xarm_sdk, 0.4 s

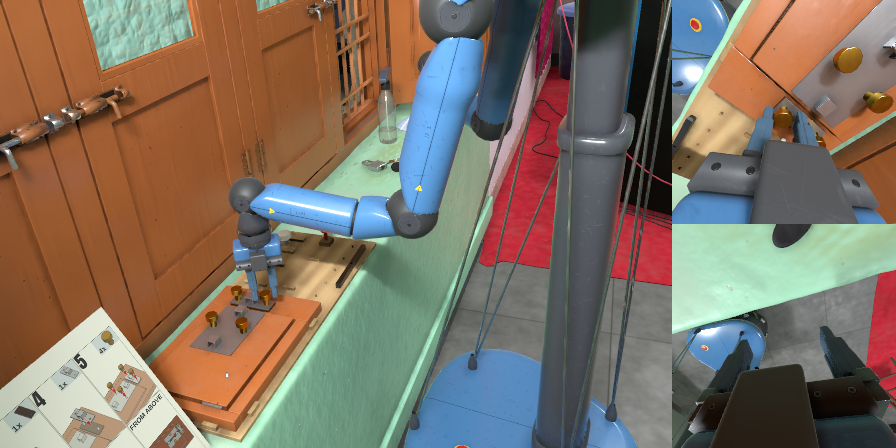R 379 -481 133, 0 0 -100, 0 -100 0, 94. L 462 324 76, 0 0 -100, 80 60 0, 30. Base. Camera -230 1166 791, 45 -76 -47, -88 -47 -9
right.set_servo_cartesian([379.2, -481.2, 133.0, -180.0, -0.1, -0.2])
right.set_gripper_position(850)
left.set_servo_cartesian([462.2, 324.0, 75.6, 180.0, -0.3, 127.1])
left.set_gripper_position(275)
base.move(0.0, 0.0, 0.0)

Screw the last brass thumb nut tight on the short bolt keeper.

right.set_servo_cartesian([379.1, -481.1, 133.2, -180.0, -0.1, -0.2])
left.set_servo_cartesian([462.1, 323.9, 75.1, 179.9, 0.2, 133.1])
left.set_gripper_position(4)
base.move(-0.1, 0.0, 0.0)
